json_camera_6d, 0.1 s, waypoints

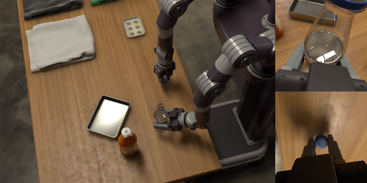R 132 -62 1953, 5 53 85, -82 50 -27, 31. L 99 127 1806, -78 3 62, 35 -80 48, 67. Camera 1668, -5 -53 -85
{"right": {"position": [0.132, -0.062, 1.953], "rotation": [0.565, 0.684, -0.462, -0.824, 0.499, -0.269], "gripper": 0.031}, "left": {"position": [0.099, 0.127, 1.806], "rotation": [-0.513, -0.596, -0.618, 0.353, -0.802, 0.482], "gripper": 0.067}}

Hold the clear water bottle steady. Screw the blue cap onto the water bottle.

{"right": {"position": [0.130, -0.076, 1.917], "rotation": [0.558, 0.687, -0.466, -0.828, 0.494, -0.265], "gripper": 0.027}, "left": {"position": [0.100, 0.128, 1.805], "rotation": [-0.513, -0.598, -0.615, 0.351, -0.801, 0.485], "gripper": 0.064}}
